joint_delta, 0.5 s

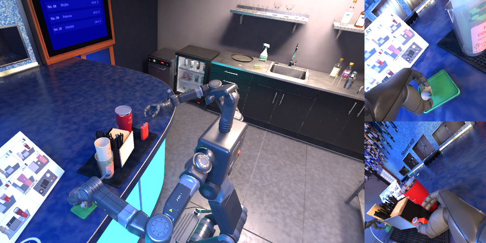R joints 103 48 -117 97 21 19 157, 516 -49 146, -21 95 -21, 98 20 -7, 40, tips 15 19 124, 23 74 125, 6 74 125, -10 40 66, -21 39 59. L joints 117 99 -110 97 84 -61 4, 392 570 48, 0 0 -100, -100 -9 0, 31, tips 15 -23 124, 23 -69 125, 7 -70 126, -10 -40 61, -21 -40 55. Torso joints 396. Base. Camera -227 844 948, 39 -71 -59, -85 -52 7

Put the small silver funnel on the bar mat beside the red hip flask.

R489521660577481389372487t501509500i500493500m500493500r500500500l500500499 L527475577487548383522485t500492499i500503499m500504499r500500498l500499497 B500500500
